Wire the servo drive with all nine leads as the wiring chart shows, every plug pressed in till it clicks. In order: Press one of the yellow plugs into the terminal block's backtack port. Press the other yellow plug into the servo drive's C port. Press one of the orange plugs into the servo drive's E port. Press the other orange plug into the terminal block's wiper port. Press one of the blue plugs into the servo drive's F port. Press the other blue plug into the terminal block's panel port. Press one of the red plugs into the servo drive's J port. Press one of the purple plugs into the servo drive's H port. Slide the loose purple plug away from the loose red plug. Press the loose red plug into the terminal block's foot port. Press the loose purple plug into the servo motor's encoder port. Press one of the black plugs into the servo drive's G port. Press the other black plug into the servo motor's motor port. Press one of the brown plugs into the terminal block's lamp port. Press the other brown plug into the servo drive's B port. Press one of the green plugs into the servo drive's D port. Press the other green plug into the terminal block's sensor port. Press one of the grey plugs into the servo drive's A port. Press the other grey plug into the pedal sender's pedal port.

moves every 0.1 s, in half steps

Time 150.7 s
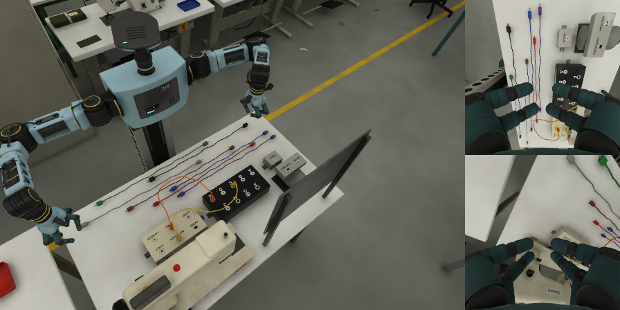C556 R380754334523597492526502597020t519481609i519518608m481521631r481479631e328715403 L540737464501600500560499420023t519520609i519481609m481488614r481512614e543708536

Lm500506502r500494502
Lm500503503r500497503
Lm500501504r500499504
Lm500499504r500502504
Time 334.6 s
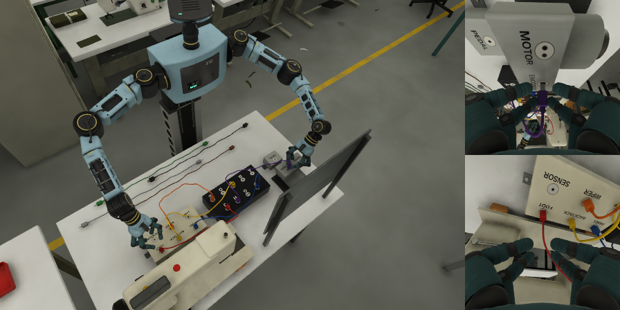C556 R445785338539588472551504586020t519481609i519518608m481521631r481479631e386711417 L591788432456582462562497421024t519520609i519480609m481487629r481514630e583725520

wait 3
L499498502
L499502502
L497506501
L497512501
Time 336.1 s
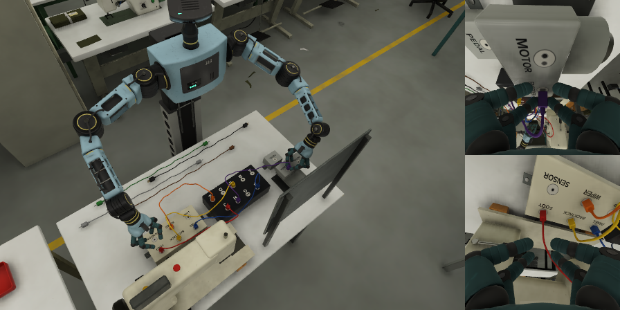C556 R445785338540587472551504586020t519481609i519518608m481521631r481479631e386711417 L591792432457582463562497422024t519520609i519480609m481487629r481514630e581727519

L498512504510500489500
L498512504510500489500
L500512504510500489500
L500512504509500491500
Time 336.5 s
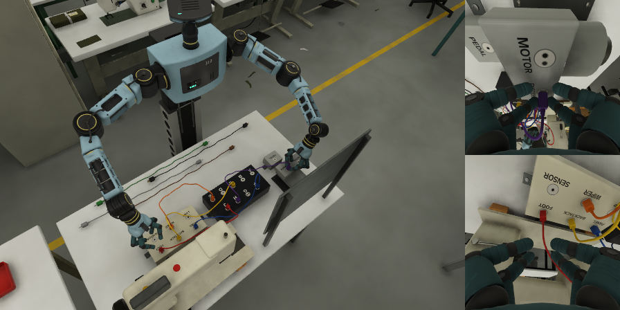C556 R445785338540588472551504586020t519481609i519518608m481521631r481479631e386711417 L591792432461586466562497421024t519520609i519480609m481487629r481514630e581726518

hold
L500510504
L500510504
L500512504
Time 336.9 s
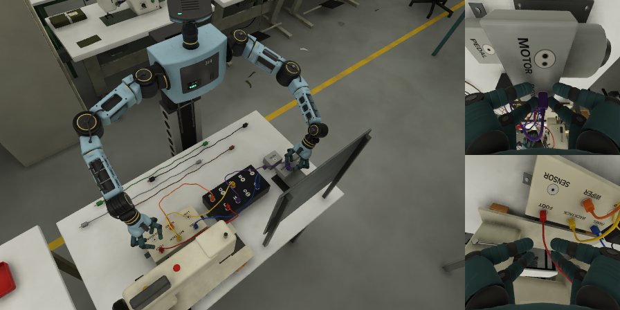C556 R445785338540587472551504586020t519481609i519518608m481521631r481479631e386711417 L591793432463587468562497421024t519520609i519480609m481488629r481514630e581725518

hold
L499512502
L499512502
L498512504
L498512504
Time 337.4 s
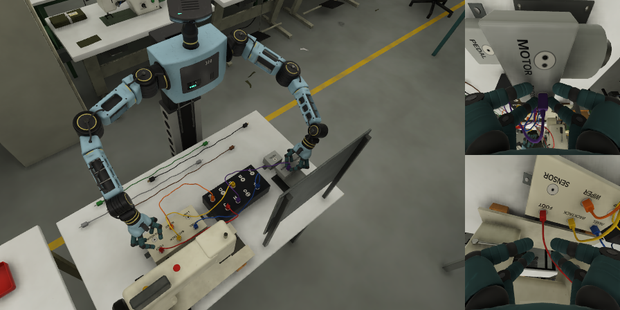C556 R445785338540587472551504586020t519481609i519518608m481521631r481479631e386711417 L591793432463587468562497422024t519520609i519480609m481488629r481514630e581726517

hold
L500512504
hold
hold
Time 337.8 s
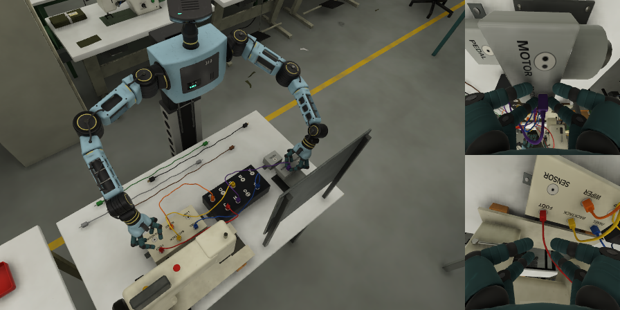C556 R445785338540587472551504586020t519481609i519518608m481521631r481479631e386711417 L591793432463587468562497422024t519520609i519480609m481488629r481514630e581726517

L499502502
L499504502
hold
L498504504
L498502504
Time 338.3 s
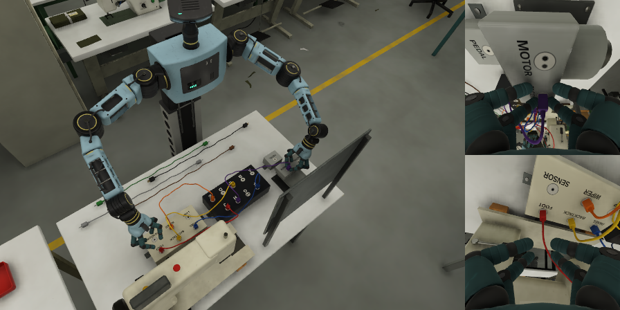C556 R445785338540588472551504586020t519481609i519518608m481521631r481479631e386711417 L591793432463587468562497421024t519520609i519480609m481488629r481514630e581726517

L499500502
hold
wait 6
Lm500491499r500509499
Lm500493498r500508499
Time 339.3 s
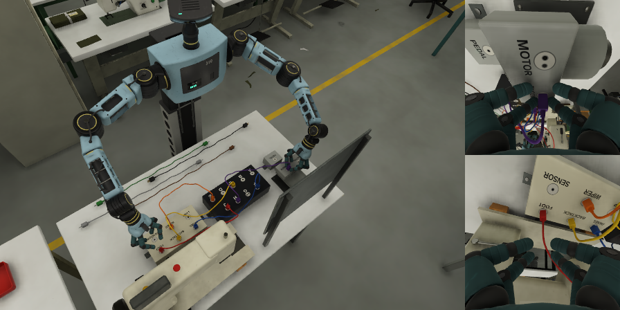C556 R445785338539588472551504586020t519481609i519518608m481521631r481479631e386711417 L591793432463587468562498421024t519520609i519480609m481485628r481517629e581726517

Lm500493498r500507498
L498498504m500493500r500506500
Lm500496501r500502501
Lm500499502r500500501
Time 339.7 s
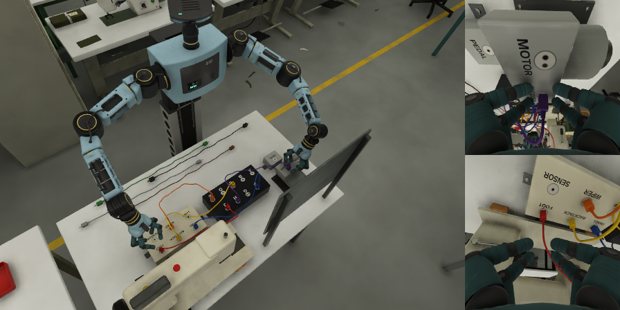C556 R445785338539588472551504586020t519481609i519518608m481521631r481479631e386711417 L590793432463588468562498421024t519520609i519480609m481478628r481523629e581726518

Lm500501502r500498501
Lm500501502r500498501
Lr500499502
Lm500500501
Lm500500501
hold
Lr500499500
hold
R497494505499498502500 L502494505
R493486510499496506500 L506486507m500501501
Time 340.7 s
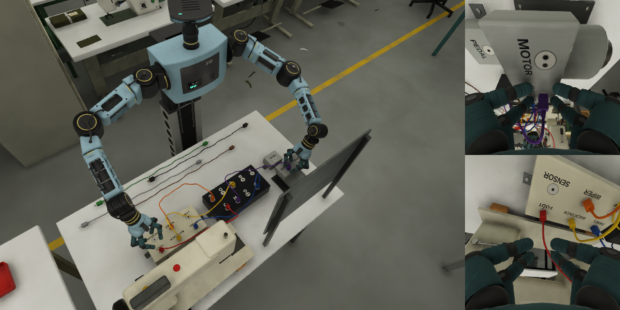C556 R445785338539588472551504586020t519481609i519518608m481521631r481479631e386711418 L591793432463587468562498421024t519520609i519480609m481479631r481521631e582725518

R485474517499492513500 L510474511
R477464527500488520500 L517460517
R469456534499486526500 L522450524
R464454539499484530500 L527444528m500500499
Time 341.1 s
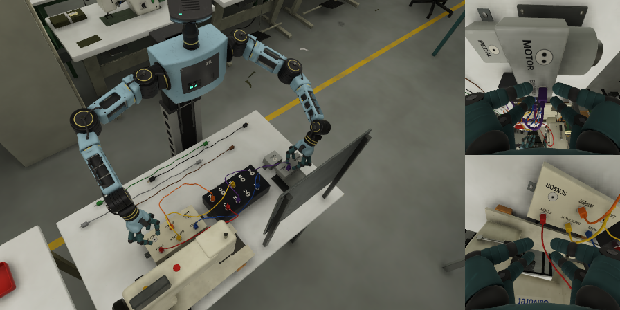C556 R441780342533591474545509589020t519481609i519518608m481521631r481479631e383709420 L593788434463588468562497421024t519520609i519480609m481479632r481521631e583723520

R462456544497482534500 L532442530
R460462548499480535500 L535442534
R458470551499480535500 L535442538
R459482554499480535500 L533442547
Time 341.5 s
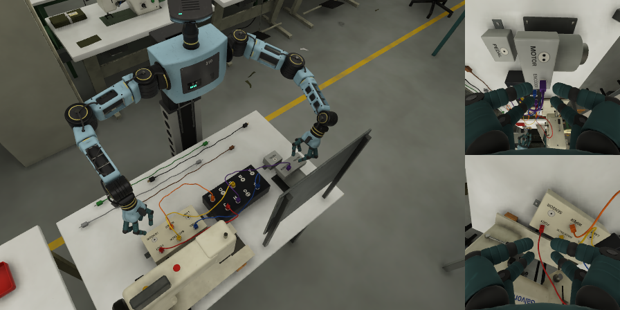C556 R434774349518595475533518593020t519481609i519518608m481521631r481479631e378708424 L599778439464588468562497422024t519520609i519480609m481479631r481521631e586719525

R460488557498480537500 L528444553
R461494559498480537500 L528446559
R462498562500480538500 L525452565
R464500563501480536500 L524456566
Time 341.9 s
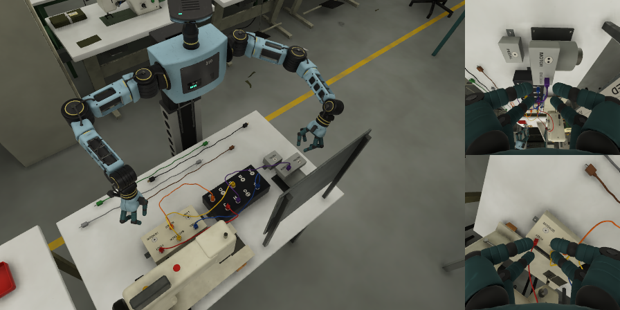C556 R427773358501597475518525595020t519481609i519518608m481521631r481479631e375707428 L604769448464588468562497422024t519520609i519480609m481479631r481521631e588715533

R465502565501480536500 L521464567
R466504568501480536500 L518472566
R468504569499480535500 L514480564504502495500
R471504571499480535500 L509488562509502491500
